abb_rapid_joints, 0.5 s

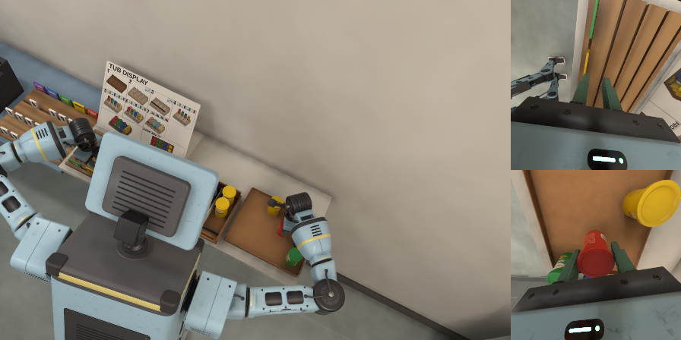R joints 117 76 -89 111 -89 92 119, 440 -417 949, 0 0 -100, 99 10 0, 54. L joints 119 69 -93 113 -90 89 -56, 452 364 939, 1 0 -100, 99 -16 1, 24. Torso joints 412. Base. Camera -170 -263 2335, 50 2 -86, 28 -95 14
T_ROB_R: MoveAbsJ [116.8,76.0,-88.7,110.9,-89.1,91.9,119.1], vmax, fine, tool0;
T_ROB_R: g_MoveTo 54.1;
T_ROB_L: MoveAbsJ [118.7,69.4,-92.8,112.9,-89.6,89.2,-55.8], vmax, fine, tool0;
T_ROB_L: g_MoveTo 24.1;
Set_torso [412.5];
Set_base [0.0,0.0,0.0];

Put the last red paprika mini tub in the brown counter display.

T_ROB_R: MoveAbsJ [124.1,69.0,-83.9,114.9,-82.0,100.6,94.2], vmax, fine, tool0;
T_ROB_R: g_MoveTo 46.2;
T_ROB_L: MoveAbsJ [118.8,69.4,-92.8,112.9,-89.5,89.3,-55.8], vmax, fine, tool0;
Set_base [-0.1,0.0,0.0];
